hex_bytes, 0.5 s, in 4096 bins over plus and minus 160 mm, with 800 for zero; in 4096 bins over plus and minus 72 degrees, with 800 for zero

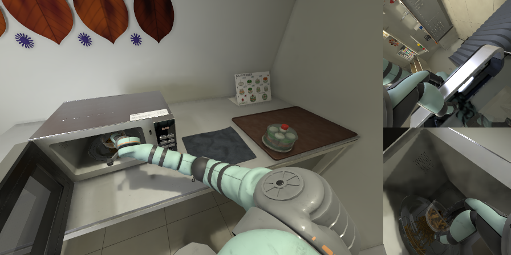R -361 442 454, -37 85 37, -60 -53 60, 35, tips 13 16 105, 18 63 105, 4 63 106. L -402 410 -42, 82 7 56, -56 -1 83, 25, tips 13 -21 104, 17 -58 105, 3 -58 105. Base. Head -38 36. Camera 1569, 0 59 81, 100 -1 0

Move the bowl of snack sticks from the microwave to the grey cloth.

7948F48AE800800800914800800800800800800800800800800800800800800800B28800800800800800800800800800800800800800800
